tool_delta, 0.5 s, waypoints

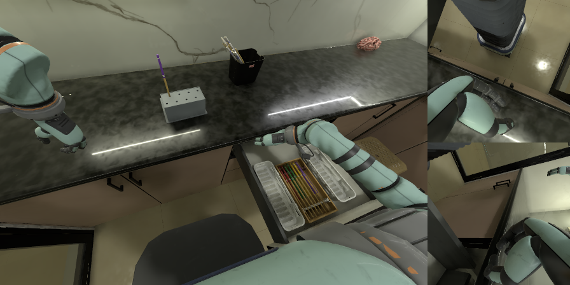R 216 484 319, -16 85 50, -98 -7 -19, 6, tips 15 26 91, 15 53 92, 6 37 62. L -354 304 176, -78 63 1, -63 -77 7, 21, tips 13 -23 104, 17 -56 106, 3 -56 105. Base. Camera 681, 4 84 54, 100 -5 0

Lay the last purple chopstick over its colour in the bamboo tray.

R365650497499443500499t500499500i500500500m500500500 L500500500t500500500i500500500m500500500 B500500500
